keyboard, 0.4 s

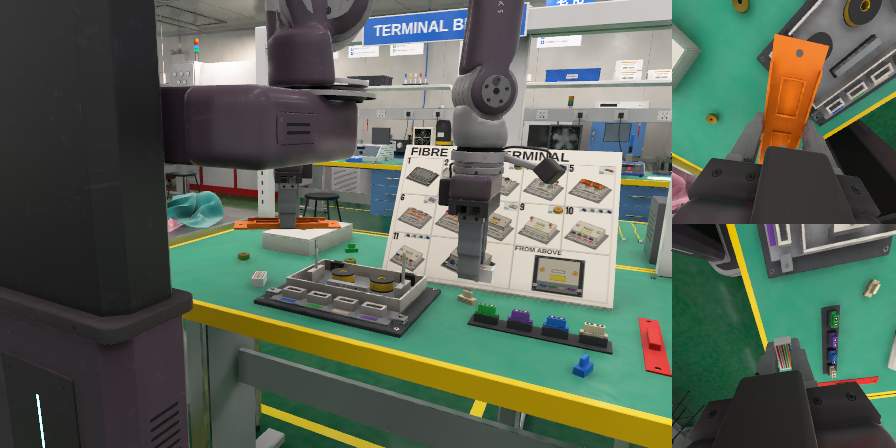R 186 181 609, 1 100 0, 46 -1 89, 21. L -91 178 881, -1 100 0, 15 0 -99, 55. Base. Camera 308, 0 21 98, 100 -2 0

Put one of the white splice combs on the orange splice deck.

R> x21 L> d102 f4 s49 e31 x10
